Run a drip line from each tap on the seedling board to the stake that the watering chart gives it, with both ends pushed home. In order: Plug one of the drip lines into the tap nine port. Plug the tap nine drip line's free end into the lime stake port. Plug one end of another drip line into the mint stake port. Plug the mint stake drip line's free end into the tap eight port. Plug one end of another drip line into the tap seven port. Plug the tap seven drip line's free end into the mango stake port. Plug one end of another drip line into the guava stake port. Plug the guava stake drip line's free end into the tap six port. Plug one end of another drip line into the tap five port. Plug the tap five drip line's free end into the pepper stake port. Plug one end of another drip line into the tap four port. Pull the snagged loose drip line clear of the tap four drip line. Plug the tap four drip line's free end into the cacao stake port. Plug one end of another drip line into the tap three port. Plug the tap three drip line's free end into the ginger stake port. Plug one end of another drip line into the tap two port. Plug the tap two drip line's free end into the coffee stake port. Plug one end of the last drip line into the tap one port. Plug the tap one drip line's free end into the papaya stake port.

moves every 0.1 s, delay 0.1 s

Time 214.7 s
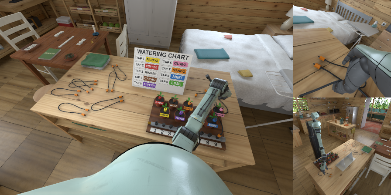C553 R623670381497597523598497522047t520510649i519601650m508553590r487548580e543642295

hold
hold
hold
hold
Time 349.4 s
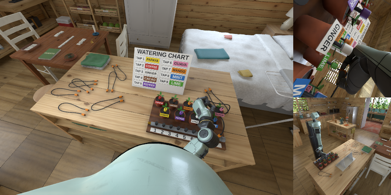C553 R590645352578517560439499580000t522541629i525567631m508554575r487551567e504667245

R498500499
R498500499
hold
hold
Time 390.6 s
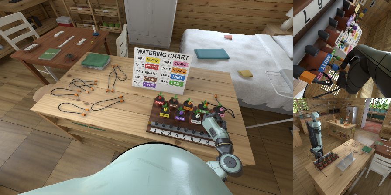C553 R595647328568518571428499570001t521541628i525568631m508554575r486552567e505667244

R500503500i501488493
hold
hold
hold
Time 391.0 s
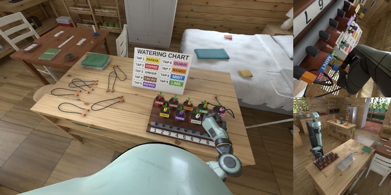C553 R595647328568518571428499570001t520541628i524568631m508554575r486552567e505667244

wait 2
R500502501t504511495
R500503501
hold
R501504501
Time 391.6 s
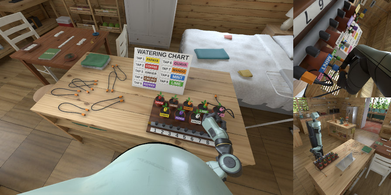C553 R595647328568518571428499570001t520541628i524568631m508554575r486552567e505667244

hold
R500504501
R500505501
R501506501
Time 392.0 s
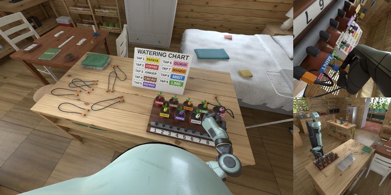C553 R595647328568518571428499570001t520541628i524568631m508554575r486552567e505667244

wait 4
Rt505511495
hold
hold
Rt503506498i501494497
R500503501t499500500i500499500
R501502501t500499500i500501500
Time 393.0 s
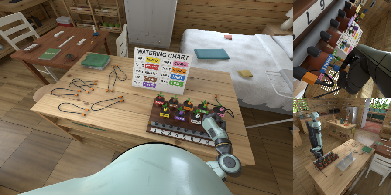C553 R595648328568518571428499570001t520541628i524568631m508554575r486552567e505667244

R501501501t500499500
R501500501t501499500i500502500
R501499501t501499500
Rt501495501i499506500m500500501r500500501
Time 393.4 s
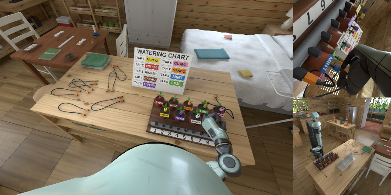C553 R595648328568518571428499570003t520539628i524569631m508554575r486552567e504667244

Rt501491501i498509499m500499506r500498506
Rt502491501i499508499m500499507r500497508
Rt501497500m500500507r500497508
Rt501502500i500501500m500500507r500499506
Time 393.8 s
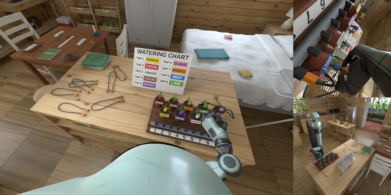C553 R595648328568518571428499570016t522531629i523578631m508553581r487549574e504667244

Rt500504499m500499506r500500504
Rm500499505r500500503
R500499500499500501500
R500498500498500502500r500500501
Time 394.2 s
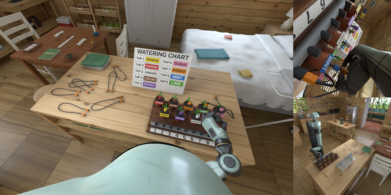C553 R595648328568519571428499570012t522534628i523579631m508552589r487548579e504667244

R500497500497500503500
R500497501496500504500
R500496501495500506500
R501494501494500507500
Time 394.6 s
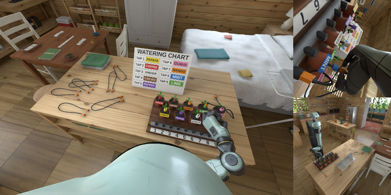C553 R596647328567526569428499570012t522535628i523579631m508552589r487548580e507667245

R501494501493501507500
R501495501493501507500
R501496501494500507500
R501496501494500507500
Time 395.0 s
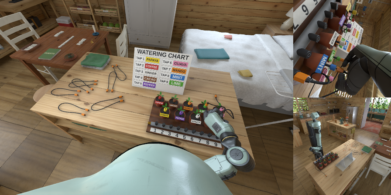C553 R596645329564540565429498571012t522535628i523579631m508552589r487548580e514666247

R500496501494500507500
R500496500493500507500
R501496501493500507500
R501497501494500507500
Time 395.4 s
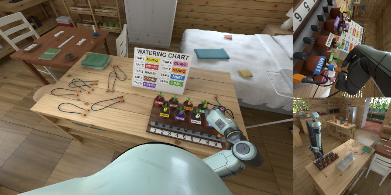C553 R596644329559553561430497571012t522535628i523579631m508552589r487548580e522665250

R501497501495500506500
R501497501495500505500
R501498500496500504500
R501498500498500503500
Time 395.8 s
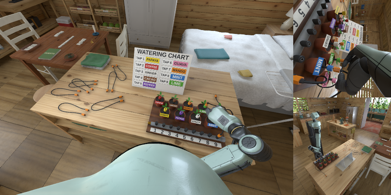C553 R596643329555562556430497571012t522535628i523579631m508552589r487548580e529663253

hold
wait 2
R500500501t500503500i500496500
R500500502t500504500i500495500
R501501503i500495500
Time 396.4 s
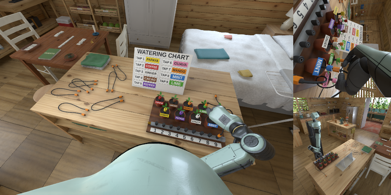C553 R596643329553564556430496571011t522535628i523578631m508552589r487548580e531662254

R501501503i500495500
R501500502t500502500i501495500
Ri501495500
Rt500502500i501495500
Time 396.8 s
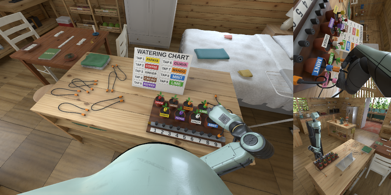C553 R597643330553564556430496571004t522539628i524571631m508552589r487548580e531662254

Rt500503500i500495500
Rt500504500i500495500
Rt501500500i500499500
Rt501503499i501497498m500500499r500500499
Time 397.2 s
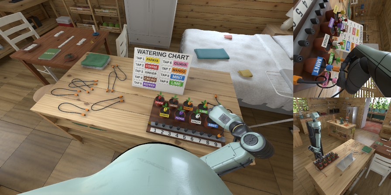C553 R597643330553564556430496571000t522542629i525565631m508552589r487548580e531662254

Rt501504499i501496498m500500496r500500496
hold
Rt500504499m500500496r500500496
Rt500504498m500500496r500500497
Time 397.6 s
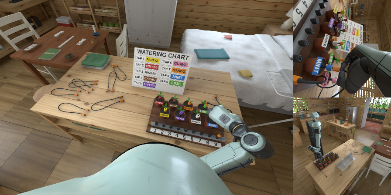C553 R597643330553564556430496571000t523542629i525564631m508552586r487548576e531662254

Ri500496498m500500496r500500497
Rm500500496r500501497
Ri501496498m500500496r500501497
Rt500505498r500501497
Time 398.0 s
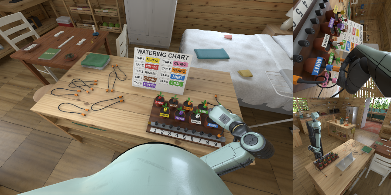C553 R597643330553564556430496571000t522542629i525564631m508553581r487549573e531662254

R500501500m500501497
R499502499i501495498r500501498
R499503498m500501498
R499503498499500500500t501506498r500501498
